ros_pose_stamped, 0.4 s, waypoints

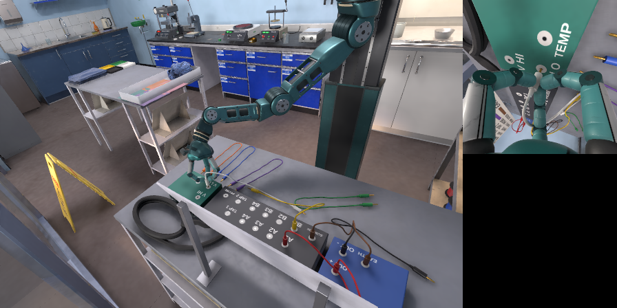R 629 -292 902, 27 33 -90, -90 42 -12, 9, tips 0 -15 137, 9 5 134, -12 7 137. Base. Camera 1043 224 1503, -59 -54 -60, -59 79 -12
pose: {position: {x: 0.6289, y: -0.2917, z: 0.9015}, orientation: {x: -0.534, y: 0.816, z: 0.064, w: 0.210}}
gripper: {position: 0.0093}
thumb: {thumb_x: 0.0000, thumb_y: -0.0148, thumb_z: 0.1369}
index: {index_x: 0.0086, index_y: 0.0050, index_z: 0.1344}
middle: {middle_x: -0.0121, middle_y: 0.0070, middle_z: 0.1368}
base: {forward: 0.0000, left: 0.0000, turn_left: 0.000}

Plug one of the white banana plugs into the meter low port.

pose: {position: {x: 0.6286, y: -0.2920, z: 0.9014}, orientation: {x: -0.535, y: 0.816, z: 0.064, w: 0.211}}
gripper: {position: 0.0000}
thumb: {thumb_x: 0.0000, thumb_y: -0.0123, thumb_z: 0.1355}
index: {index_x: 0.0090, index_y: 0.0046, index_z: 0.1344}
middle: {middle_x: -0.0081, middle_y: 0.0050, middle_z: 0.1348}
base: {forward: -0.0001, left: 0.0000, turn_left: 0.000}
